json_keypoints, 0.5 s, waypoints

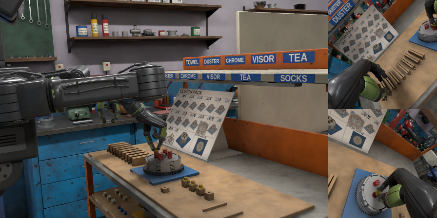R 502 -32 110, 1 1 -100, 93 -37 0, 0, tips 13 35 125, 16 55 125, 7 45 63, -10 43 56, -22 42 51. L 448 284 171, -2 -1 -100, -97 25 2, 21, tips 15 -29 125, 24 -65 126, 6 -64 125, -10 -41 66, -21 -39 59. Base. Camera -30 -1052 398, 48 87 -14, 87 -49 -5
{"right": {"points": [500.6, -32.6, 229.9, 492.3, -28.1, 109.9, 510.9, -35.5, 109.9], "thumb": [13.3, 35.4, 124.5], "index": [16.2, 54.5, 125.1], "middle": [6.8, 44.9, 63.1], "ring": [-9.8, 42.5, 56.1], "little": [-22.0, 41.5, 50.8]}, "left": {"points": [450.0, 284.8, 291.3, 427.8, 288.8, 171.7, 467.4, 278.5, 171.0], "thumb": [14.7, -28.9, 124.5], "index": [24.0, -65.1, 125.7], "middle": [6.4, -64.5, 125.3], "ring": [-9.6, -40.6, 66.0], "little": [-21.0, -39.4, 59.1]}, "base": [0.0, 0.0, 0.000]}

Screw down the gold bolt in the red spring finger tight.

{"right": {"points": [499.4, -31.4, 227.9, 498.0, -21.0, 107.9, 500.8, -41.5, 107.9], "thumb": [19.8, 54.5, 117.4], "index": [18.6, 40.0, 119.0], "middle": [6.7, 44.3, 63.3], "ring": [-9.9, 42.7, 56.0], "little": [-21.7, 41.5, 50.7]}, "left": {"points": [450.7, 283.9, 291.3, 428.2, 288.2, 171.7, 467.8, 277.9, 170.9], "thumb": [14.8, -28.7, 124.5], "index": [24.0, -64.4, 125.6], "middle": [6.4, -63.7, 125.3], "little": [-20.8, -39.3, 59.2]}, "base": [0.1, -0.1, 0.000]}
